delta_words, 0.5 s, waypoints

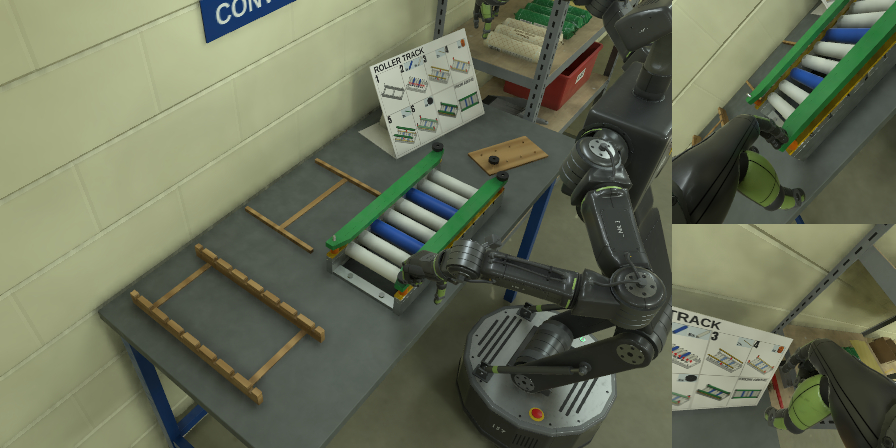R 438 802 1668, 0 100 0, -19 0 98, 34, tips 15 13 124, 15 81 126, 6 44 74, -10 40 66, -21 39 60. L 202 1015 839, 1 100 0, 58 0 -81, 64, tips 15 -7 125, 23 -87 125, 7 -85 125, -10 -40 66, -21 -39 60. Base. Camera 1156, 0 70 72, 100 0 0

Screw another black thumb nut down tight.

R right 1 down 1 away 2 tipaway 0 close 1t500500500i500500500m500500499r500500499l500500500 L left 19 up 6 away 24 ccw 40 close 1t500500500i500500500m500500501r500500500l500500500
